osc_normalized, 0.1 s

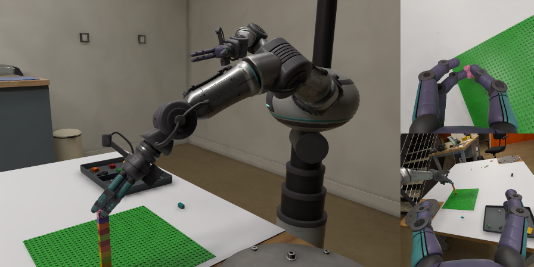R 298 52 338, 47 87 -16, 86 -49 -12, 83, tips 0 -50 96, 8 49 97, -8 49 97. L 403 573 121, 56 41 -72, 28 -91 -30, 6, tips 0 9 98, 8 -14 97, -8 -4 96. Camera 204 1034 352, 11 -97 -23, -99 -12 1

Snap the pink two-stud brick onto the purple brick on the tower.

[0.000, 0.000, 0.000, 0.000, 0.000, 0.000, -1.00, 0.000, 0.000, 0.000, 0.000, 0.000, 0.000, 0.000, 0.000, 0.000, 0.000, 0.000, 0.000, 0.000, 0.000, 0.000, 1.00, 0.000, 0.007, 0.002, 0.000, 0.000, 0.000, 0.000, -0.041, 0.021]
